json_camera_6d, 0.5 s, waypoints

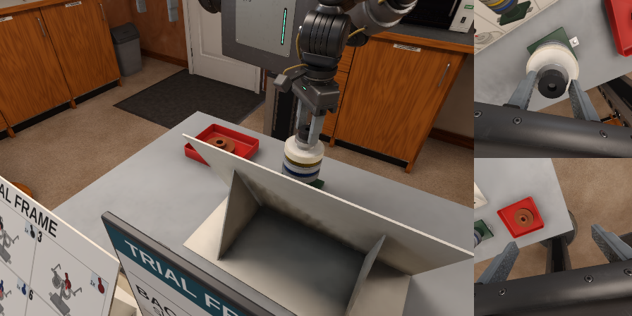R -190 -349 717, -1 78 63, -76 -42 50, 110. L 156 -60 671, -1 78 63, -27 -61 75, 50. Camera 553, 1 -78 -63
{"right": {"position": [-0.190, -0.349, 0.717], "rotation": [-0.652, 0.474, -0.592, -0.758, -0.416, 0.502], "gripper": 0.110}, "left": {"position": [0.156, -0.060, 0.671], "rotation": [-0.962, 0.166, -0.217, -0.273, -0.606, 0.747], "gripper": 0.050}}

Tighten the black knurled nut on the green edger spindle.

{"right": {"position": [-0.190, -0.349, 0.717], "rotation": [-0.652, 0.474, -0.592, -0.758, -0.416, 0.502], "gripper": 0.110}, "left": {"position": [0.156, -0.061, 0.671], "rotation": [-0.247, 0.610, -0.753, -0.969, -0.161, 0.187], "gripper": 0.050}}
